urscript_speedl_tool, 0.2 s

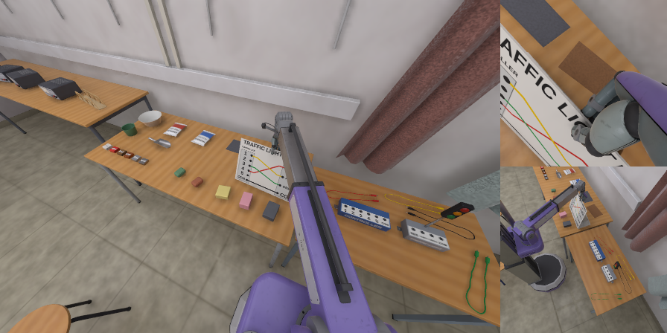R 129 659 690, -18 90 -40, 23 44 87, 0, tips 15 42 122, 21 55 121, 4 52 123, -12 50 118, -27 50 106. Base. Head 23 49. Camera 926, 0 75 66, 100 0 0

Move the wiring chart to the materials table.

speedl(in_tool([-0.008, 0.023, -0.003, 0.10, 0.06, 0.02]), a=5)
rq_move(255)
set_thumb([0.000, 0.000, 0.000])
set_index([0.000, 0.000, 0.000])
set_middle([0.000, 0.000, 0.000])
set_ring([0.000, 0.000, 0.000])
set_little([0.000, 0.000, 0.000])
set_base([0.000, 0.000, 0.00])
set_head([0.00, 0.00])
